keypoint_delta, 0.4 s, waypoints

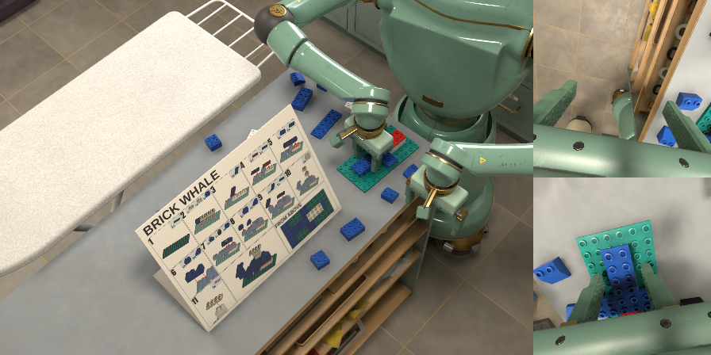R 131 1299 895, 0 100 0, -65 0 76, 48. L 258 1264 719, 1 100 0, -72 0 70, 110. Base. Camera 2179, -7 83 55, 100 8 0

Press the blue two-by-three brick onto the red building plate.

R499483501500500501501500501 L482500500527500471472500529 B500500500
